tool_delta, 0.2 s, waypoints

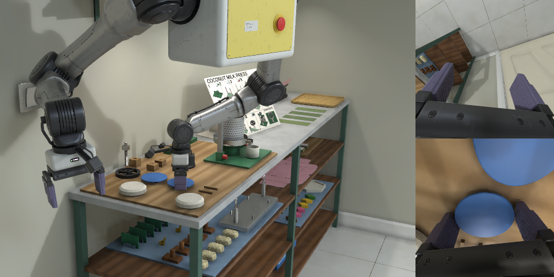R -83 642 1697, 0 100 0, -6 0 100, 94. L -276 439 1076, 7 100 6, -86 9 -50, 94. Base. Camera 668, 0 28 96, 100 -2 0

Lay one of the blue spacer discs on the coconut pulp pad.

R500500500500500501500 L500500500 B500500500
